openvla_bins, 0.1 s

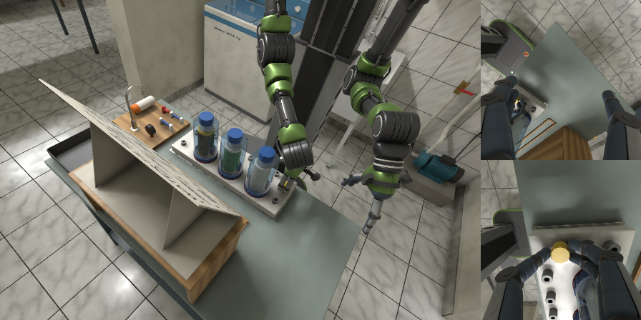R 168 88 862, -12 64 76, -54 60 -59, 25, tips 0 -23 146, 12 20 147, -12 19 146. L 325 123 665, -12 64 76, 4 77 -64, 126, tips 0 75 145, 12 -73 147, -12 -73 147. Base. Camera 750, 12 -64 -76

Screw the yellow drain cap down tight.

128 128 129 128 128 128 77 128 128 128 128 128 128 128 128 128 128 128 128 128 128 128 255 128 128 128 128 128 128 128 128 128 128 128 128
